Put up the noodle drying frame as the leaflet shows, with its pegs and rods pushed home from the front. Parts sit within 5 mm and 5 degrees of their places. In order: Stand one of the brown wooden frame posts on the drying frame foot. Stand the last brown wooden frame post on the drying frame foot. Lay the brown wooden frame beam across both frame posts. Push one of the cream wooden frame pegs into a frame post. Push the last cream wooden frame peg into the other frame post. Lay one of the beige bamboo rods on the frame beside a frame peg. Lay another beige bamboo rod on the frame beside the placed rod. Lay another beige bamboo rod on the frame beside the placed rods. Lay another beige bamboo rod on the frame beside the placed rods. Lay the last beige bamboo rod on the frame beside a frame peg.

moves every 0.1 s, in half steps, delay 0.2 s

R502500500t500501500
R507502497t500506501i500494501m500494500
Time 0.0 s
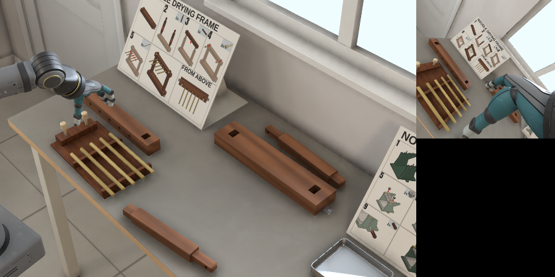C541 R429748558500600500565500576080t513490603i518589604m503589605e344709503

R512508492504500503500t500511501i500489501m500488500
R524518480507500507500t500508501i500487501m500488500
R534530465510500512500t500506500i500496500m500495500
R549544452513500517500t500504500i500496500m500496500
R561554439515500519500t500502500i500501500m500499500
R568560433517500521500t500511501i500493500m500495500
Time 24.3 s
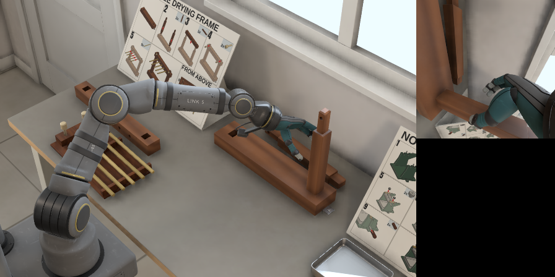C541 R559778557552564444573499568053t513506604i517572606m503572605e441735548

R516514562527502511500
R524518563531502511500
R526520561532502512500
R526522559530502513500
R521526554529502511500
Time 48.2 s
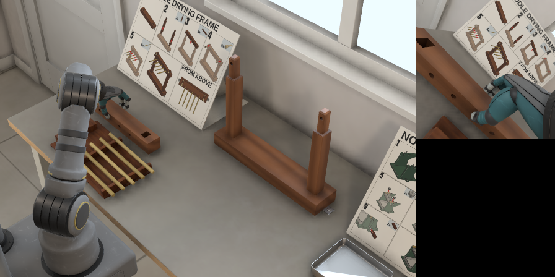C541 R429804630506600505575493566038t513512604i518563605m503563605e427720542

R500432498e499440496
R500440498e500444500
R500442498e500444500
R502444498e500444500
R502440498e500444500
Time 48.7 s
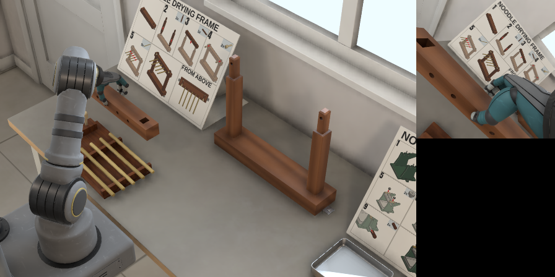C541 R429791630506600505575493566038t513512604i518563605m503563605e427708542

R502442498e500444500
R502442498e500444500
R502448498e500446502
R500460498e499454504
hold
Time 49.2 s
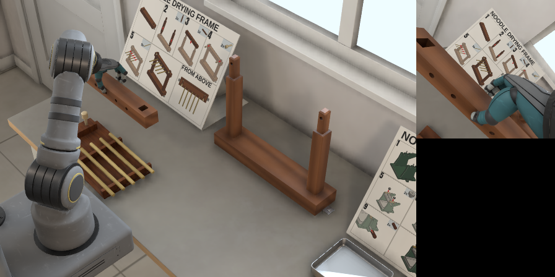C541 R429780630506600505575492566038t513512604i518563605m503563605e427697542

hold
hold
hold
R507490495
R514486490
R523478484
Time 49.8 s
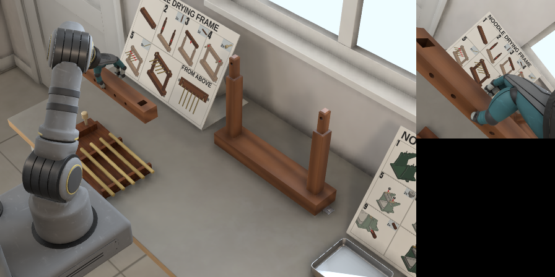C541 R429778630506600505575492566038t513512604i518563605m503563605e427694542

R530472477
R542464469
R551458460
R563450452t503523495
R570444447
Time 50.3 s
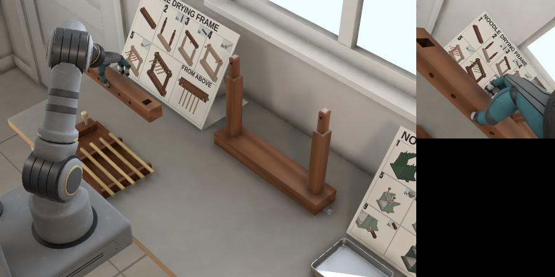C541 R434773626506600505575492566038t513512604i518563605m503563605e428689536

R575440444
R575438442
R577438442
R577436442
R579438445
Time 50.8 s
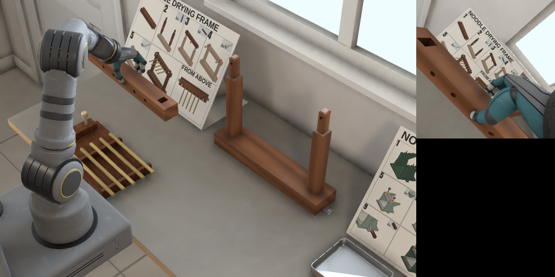C541 R448762615505600505575492566038t514512605i518563605m503563605e426682522

R579440445t500523495m501492498
R578440446
R578440446
R576440446
R575442444500498502500
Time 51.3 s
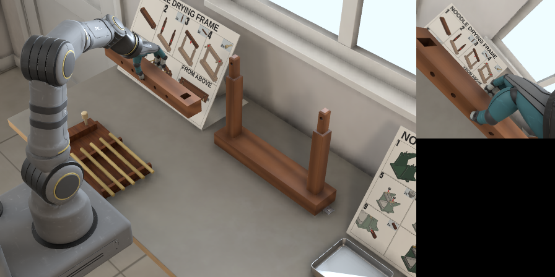C541 R463751604505600505575492566038t513512605i518563605m504563605e421679511

R575440444
R577440444
R580438447
R580440447
R580442447
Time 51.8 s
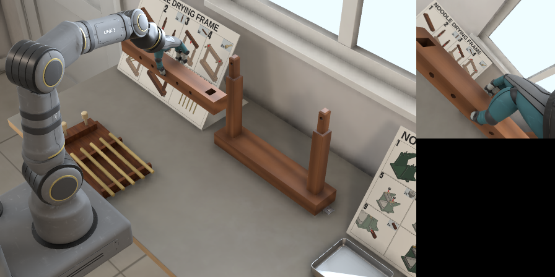C541 R478739593504600505575493566038t513512605i518563605m504563606e417678506

R580448449
R581456453
R582464459
R585472468
R588478472
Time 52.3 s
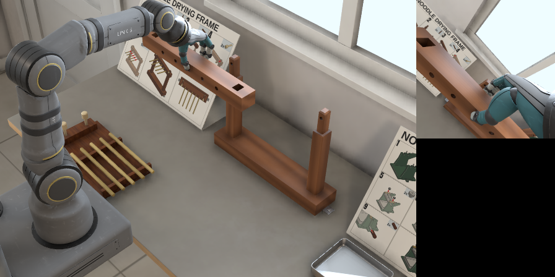C541 R494729582504600505574493566038t513512605i518563605m504563606e420678506

R589486479
R591490481
R590494485
R591496487
R590498487
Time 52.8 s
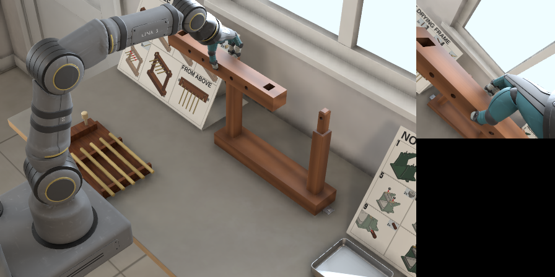C541 R512725578504600505574494567038t513512605i518563605m504563606e431680510

R587498489
R581500488
R574502492
R564506495
R555508497
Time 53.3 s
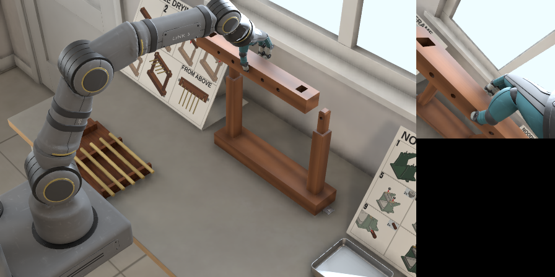C541 R529725575504600505574494567038t513512605i518563605m504563606e444685514

R543508499
R533508500
R524506502
R516506501
R512502502
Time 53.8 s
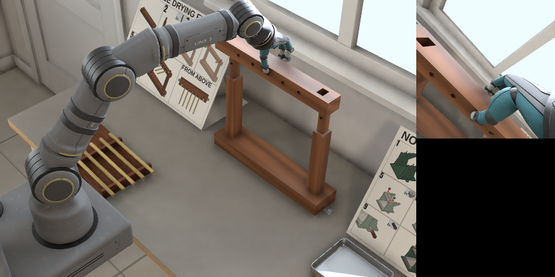C541 R539727575504600505574493566038t513512605i518563605m504563606e451690516

R508502501
hold
hold
hold
hold
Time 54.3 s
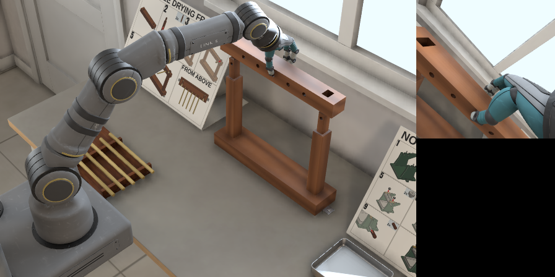C541 R541729575504600505574493566038t513512605i518563605m504563606e453692517

hold
hold
R498496500
hold
hold
R498498500
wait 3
R500498498
R500500498t502523495i499485496
R498504498500498500500
R498506498498498500500
R496506499
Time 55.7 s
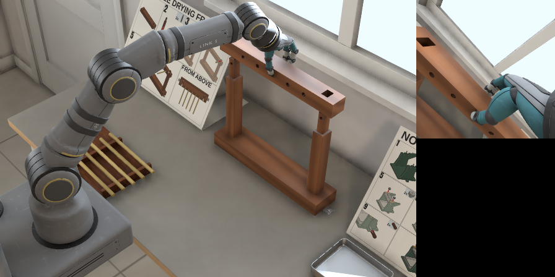C541 R541729575505600505574493566038t513512605i517563605m504563606e453691517

R498506500
hold
hold
hold
hold
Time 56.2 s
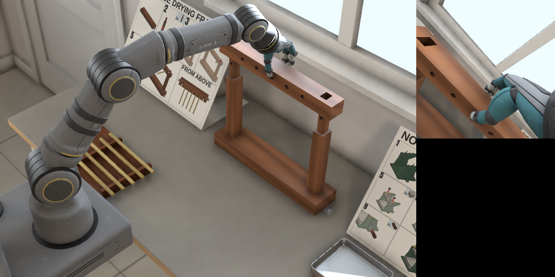C541 R540730575505600504574494567038t514512605i517563605m504563605e452691517

R498500498498498500500
R498502498
R498504498
R500506500
R500508500
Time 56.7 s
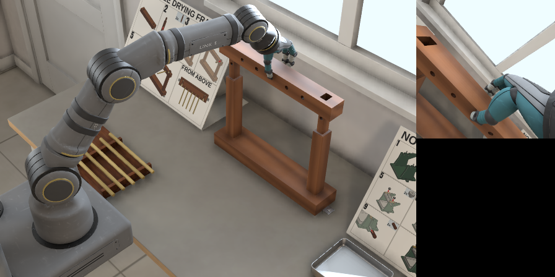C541 R540731575505600503573494568038t514512605i517563605m504563605e452691516

R500510500
R498510498
R498510498
hold
hold
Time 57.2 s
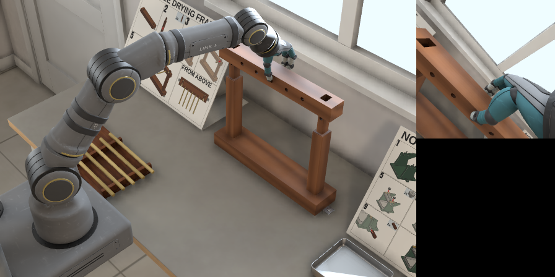C541 R540733575505600503573494568038t514512605i517563605m504563605e452691516

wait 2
R502496500
R504496501
R504496501502500502500
R502496500503500505500
R502496498505498505500
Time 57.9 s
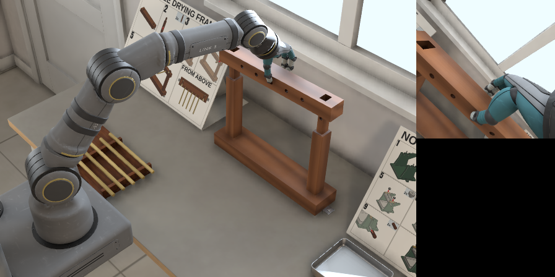C541 R541734575505600503573494568038t514512605i517563605m504563605e453691516

R502496498507498505500
hold
hold
hold
hold
